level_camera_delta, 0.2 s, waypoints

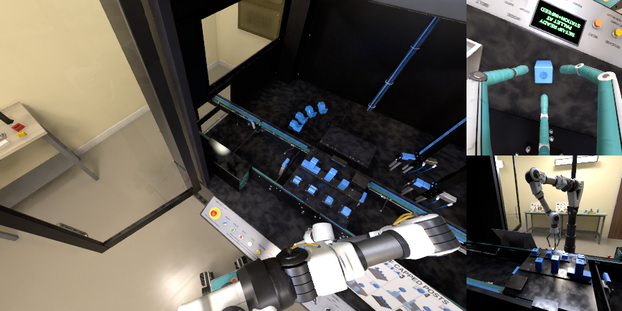R 390 1194 211, 0 100 0, -66 0 75, 67, tips 0 -40 200, 35 20 199, -35 20 200. Base. Camera 1276, 0 82 57, 100 1 0

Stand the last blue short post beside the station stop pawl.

R501500501500500500499i500500500m500500500 B500500500
